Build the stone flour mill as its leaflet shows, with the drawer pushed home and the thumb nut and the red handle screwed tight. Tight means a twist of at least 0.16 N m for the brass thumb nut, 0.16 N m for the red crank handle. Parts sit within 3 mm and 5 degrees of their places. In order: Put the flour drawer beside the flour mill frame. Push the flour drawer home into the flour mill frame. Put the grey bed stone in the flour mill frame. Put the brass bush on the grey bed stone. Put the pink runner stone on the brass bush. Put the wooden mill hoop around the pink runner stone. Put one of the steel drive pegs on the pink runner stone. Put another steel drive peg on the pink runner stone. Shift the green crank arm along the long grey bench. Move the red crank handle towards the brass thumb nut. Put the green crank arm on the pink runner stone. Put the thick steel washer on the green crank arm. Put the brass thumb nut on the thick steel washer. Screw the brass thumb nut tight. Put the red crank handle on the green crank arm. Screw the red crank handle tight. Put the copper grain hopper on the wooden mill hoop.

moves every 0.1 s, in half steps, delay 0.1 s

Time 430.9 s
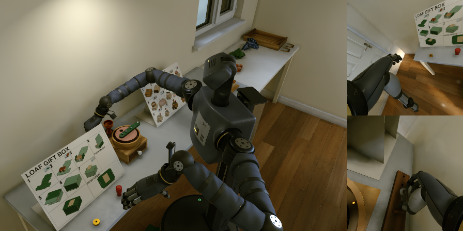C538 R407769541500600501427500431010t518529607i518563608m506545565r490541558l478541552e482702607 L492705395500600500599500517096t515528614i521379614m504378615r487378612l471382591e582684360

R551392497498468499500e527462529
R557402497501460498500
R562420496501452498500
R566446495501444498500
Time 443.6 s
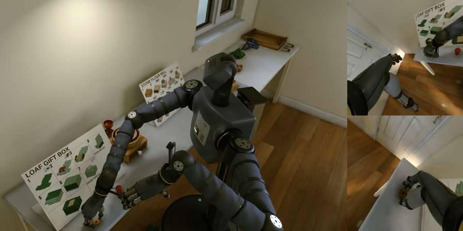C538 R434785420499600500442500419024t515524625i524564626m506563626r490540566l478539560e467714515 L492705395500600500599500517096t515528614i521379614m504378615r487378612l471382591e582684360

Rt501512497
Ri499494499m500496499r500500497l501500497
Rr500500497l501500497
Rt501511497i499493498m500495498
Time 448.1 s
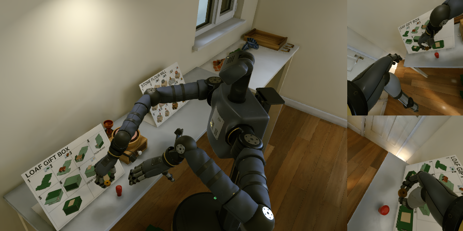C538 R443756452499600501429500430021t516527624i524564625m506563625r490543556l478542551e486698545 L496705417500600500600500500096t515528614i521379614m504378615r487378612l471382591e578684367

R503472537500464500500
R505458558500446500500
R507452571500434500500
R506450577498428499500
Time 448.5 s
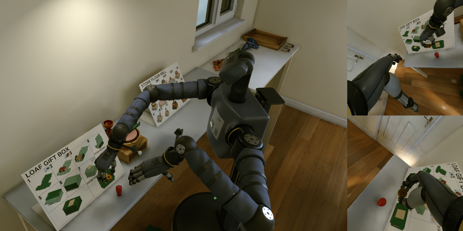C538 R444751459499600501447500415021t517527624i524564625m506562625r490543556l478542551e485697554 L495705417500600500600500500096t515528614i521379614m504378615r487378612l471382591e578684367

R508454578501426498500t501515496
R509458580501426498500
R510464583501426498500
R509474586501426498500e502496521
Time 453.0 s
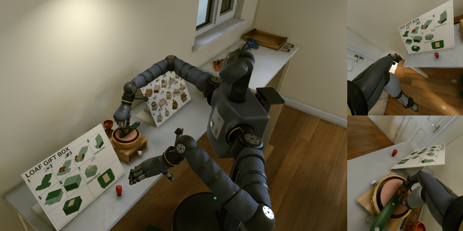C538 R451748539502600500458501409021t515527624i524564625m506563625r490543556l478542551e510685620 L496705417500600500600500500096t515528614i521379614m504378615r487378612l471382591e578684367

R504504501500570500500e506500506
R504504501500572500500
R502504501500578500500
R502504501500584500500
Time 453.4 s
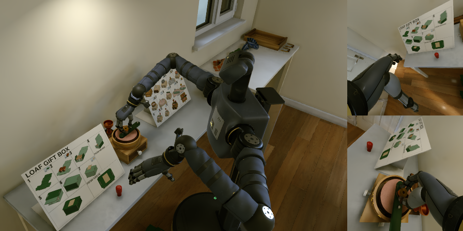C538 R451748539502600499419501442021t515527624i524564625m506563625r490543556l478542551e512683621 L495705417500600500600500500096t515528614i521379614m504378615r487378612l471382591e578684367

R502504501500592500500
R502504501502600499500
R502504501502604499500
R502504499502606501500e441498419
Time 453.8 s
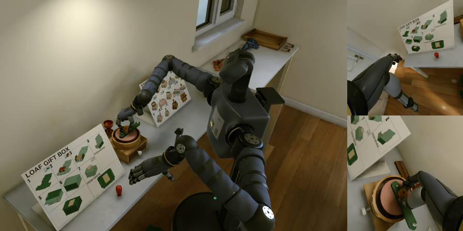C538 R452748539501600498400501503021t516527624i524564625m506563625r490543556l478542551e505685614 L496705417500600500600500500096t515528614i521379614m504378615r487378612l471382591e578684367

R501504498502606501500
R500504500502604499500
R501504498502590499500e463502428
R501504498502568501500e474480440
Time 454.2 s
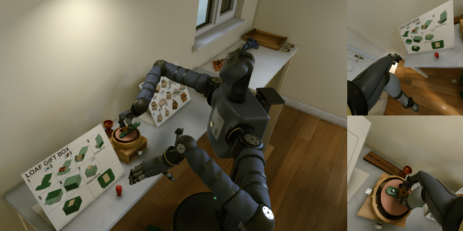C538 R452748539500600498430501571021t515527624i524564625m506563625r490543556l478542551e494686598 L496705417500600500600500500096t515528614i521379614m504378615r487378612l471382591e578684367

R500502500502542501500
Re495490484
Rt504515496
hold
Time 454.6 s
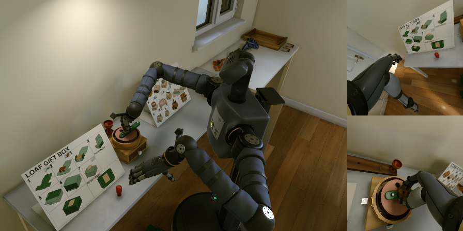C538 R452748539499600499457500591021t515527624i524563625m506563625r490543556l478542551e490683590 L496705417500600500600500500096t515528614i521379614m504378615r487378612l471382591e578684367

hold
R498500499501498498500t503510498i499494499m500497499
R498498499503494497500t500502500i500499500m500499500e499482491
R496498499502480499500t499499500i500501500m500501500e504470501
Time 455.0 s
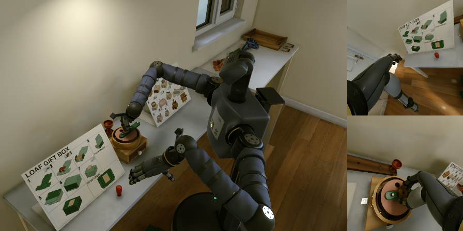C538 R452748539499600499457500590021t516527624i524564625m506562625r490543556l478542551e490683589 L496705417500600500600500500096t515528614i521379614m504378615r487378612l471382591e578684367

R498498499500462500500t499498500i500502500m500503500
R498500499498430499500t500497500i500504500m500504500
R500500500498400499500t500495500i500506500m500507500r500499501l500500501
R502500501500386500500t500497500i500506500m500507500r500497503l500499504
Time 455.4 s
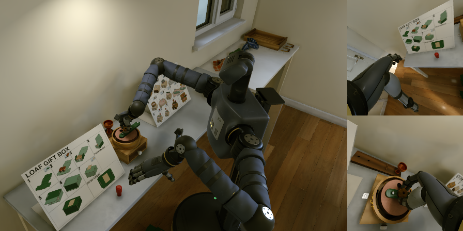C538 R451748539501600500426500567028t515524625i525567626m506566625r490543556l478542551e495678599 L495705417500600500600500500096t515528614i521379614m504378615r487378612l471382591e578684367

R502500501500384500500i499504500m500505500r500498506l500499503
R500500500498386499500r500500505l501498505e562504586
R500498500498392499500r500500503l500500503
R500498500498404501500r500500502l500500503
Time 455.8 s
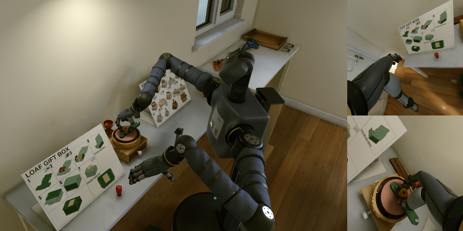C538 R452748539501600501401501489036t515521625i524572626m506572625r490541562l478540556e507679615 L496705417500600500600500500096t515528614i521379614m504378615r487378612l471382591e578684367

R499500502498418501500r500500502l500500502e530500530
R499500502498428499500r500500502
R499498502498432499500r500500502
R498498499498432499500r500500502l501500501
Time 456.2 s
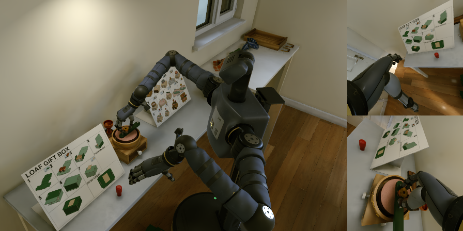C538 R452748539501600501424501435036t515521625i524572626m506572625r490541564l478540558e511679620 L496705417500600500600500500096t515528614i521379614m504378615r487378612l471382591e578684367

R498500499498432499500
R498500499498432499500r500499501e489544495
R500500500500424500500l500499501e482568490
R502502501500414500500e475576473
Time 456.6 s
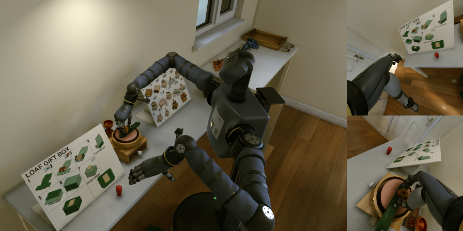C538 R452748539501600501464501407036t515521625i524572626m506572625r490540566l479540559e509687619 L496705417500600500600500500096t515528614i521379614m504378615r487378612l471382591e578684367

R502502501500404500500
R500502500498394499500
R499498498498386499500t500506500i500494500m500495500
R501498498500382500500
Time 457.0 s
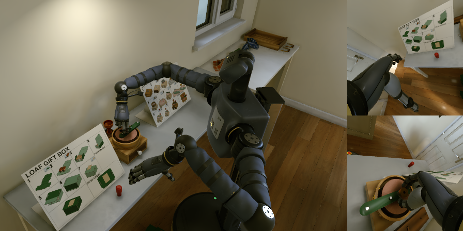C538 R452748539501600500535500407036t515521625i524572626m506572625r490540566l478539560e499696606 L496705418500600500600500500096t515528614i521379614m504378615r487378612l471382591e578683367

R500500500502382501500i500493500m500495500e445496400
R500500500502382501500t500505500i500493500m500495500
R500498500502398501500t500500499i500493500m500495500
R501498498502428501500t499500500i500493500m500495500e480486444
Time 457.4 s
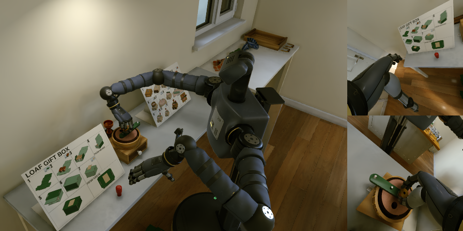C538 R452749539501600499590499456025t516526625i524564626m506566625r490540566l478539560e491696591 L495705417500600500600500500096t515528614i521379614m504378615r487378612l471382591e578684367

R498498499504458501500t498503499i500497499m500499500e491480468
R498498499503482503500t499510498i499496498m500499499l501500499
R498500499503506503500t499516496i499494497m500497498r500500497l501500497e499486502
R498498499501532502500t500519495i498492497m500494497
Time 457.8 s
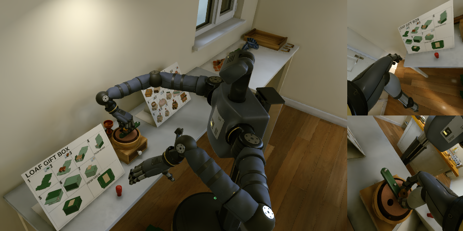C538 R452748539501600500600499490023t517525625i524562626m506564625r490540566l479539559e488693584 L496705417500600500600500500096t515528614i521379614m504378615r487378612l471382591e578683367

R498498499501560502500t500517496r500500497l501500497
R500498500499592502500r500500497l501500497e526502573
R500498500500612500500t501515496i498491497
R498498499500620500500t501514497m499494498r500500497l500500498
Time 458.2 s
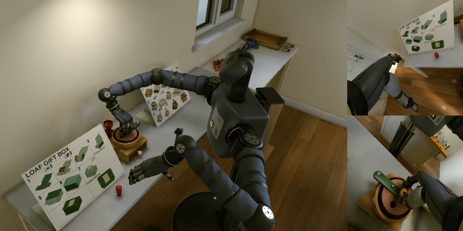C538 R452749539500600500581500442021t515527624i524562626m507564625r490540562l479539555e494694597 L496705417500600500600500500096t515528614i521379614m504378615r487378612l471382591e578684367

R498498499500620500500t502515496m499493497r500501497l500500498
R498498499499618502500
R496498501499610502500r500501498l500501498
R496498501499596502500m500493498r500501498e546476554
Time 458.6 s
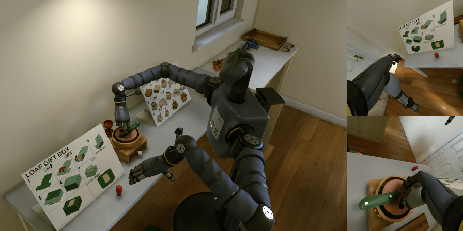C538 R452749539501600501508501400021t516527624i524562626m506564625r490540559l479539553e506693616 L496705417500600500600500500096t515528614i521379614m504378615r487378612l471382591e578684367

R498498501499586502500
R498498501499580502500
R497498503499576502500t502515496r499501499l500501499
R497498503502574501500e506482506
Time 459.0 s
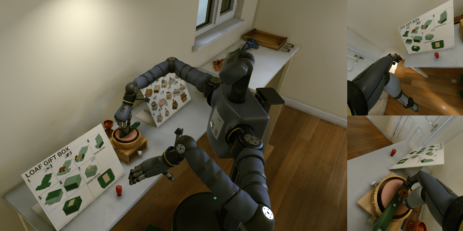C538 R452749538501600500449500414021t516527625i524562626m507564625r490541557l479540552e512689622 L496705417500600500600500500096t515528614i521379614m504378615r487378612l471382591e578684367

R499498504502574501500
R499498504500578500500r500502499l500501500e489490488
R499498504500582500500
R499498504502588501500
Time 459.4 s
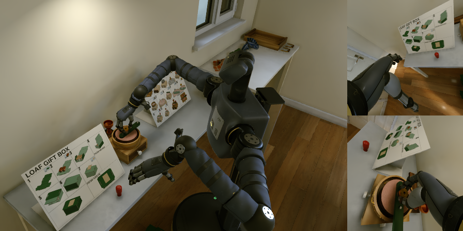C538 R452749538501600500415501447021t516527625i524562626m507564625r490542556l478541551e511687621 L495705417500600500600500500096t515528614i521379614m504378615r487378612l471382591e578684367

R499498504502600501500e453500450
R499498504502614501500
R499498502502620501500e435500413
R501498502500622500500
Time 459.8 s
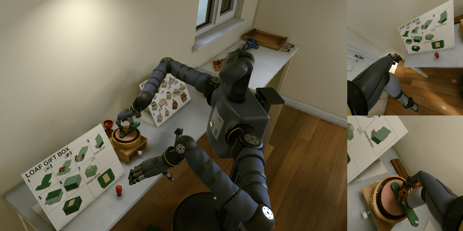C538 R451749539500600500404500528021t517527625i524562626m507564625r490543556l478542551e499688606 L495705417500600500600500500096t515528614i521379614m504378615r487378612l471382591e578684367

R501498502502622499500e448496403
R503498503502610499500t500514496m499494497e459474410
R503496503502566501500t500515496m499493497e478468443
R503496503502524501500
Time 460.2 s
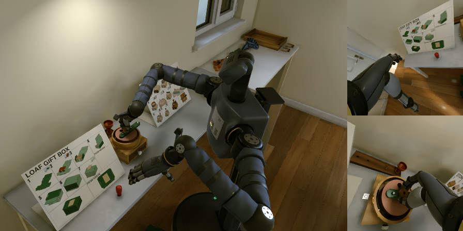C538 R451749539500600500449501586021t517527625i524562626m506564625r490543556l478542551e491686592 L495705417500600500600500500096t515528614i521379614m504378615r487378612l471382591e578684367

Rt501513497i499492498m500494498
Rt501514496i499491497
Rt501516496
hold
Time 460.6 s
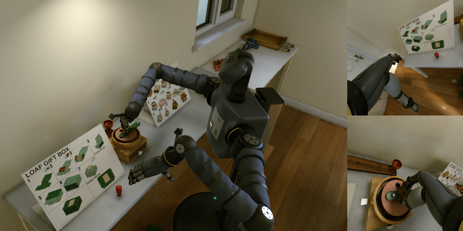C538 R451749539500600500459500591021t517527625i524562626m506564625r490543556l478542551e490684589 L495705417500600500600500500096t515528614i521379614m504378615r487378612l471382591e578684367

hold
Rt500515496i498492498
R502498501500496500500t500507498i499496499m500497499
R502498501500492500500t500499500i500501500m500501500e503486505
R504498501500478500500t500498500i500501500m500502500e507474512
R502498501498460499500t500497500i500503500m500503500
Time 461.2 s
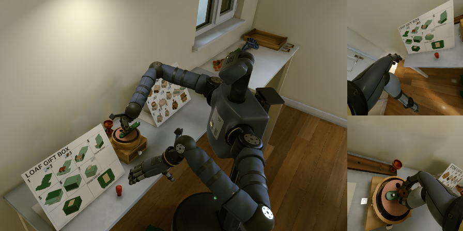C538 R452748539500600501452499588024t518525625i524564626m506565625r490543556l478542551e490681589 L495705417500600500600500500096t515528614i521379614m504378615r487378612l471382591e578684367

R502498501498428499500t499497500i500503500m500504500e524482551
R499500502498400499500t499495500i500509499m500506500r500498502l500499502
R500500500500386500500t498497500m500505500r500499504l501498503
R502500501500382500500t498499500i499505500r500498507l501498506
